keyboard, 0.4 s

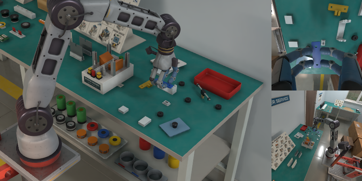R 130 981 1372, 0 100 0, 62 0 79, 17, tips 18 -17 130, 18 16 130, -18 16 130, -18 -16 130. Base. Camera 1100, 1 59 80, 100 -2 0

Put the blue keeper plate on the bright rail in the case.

> a50 r21 w23 x15
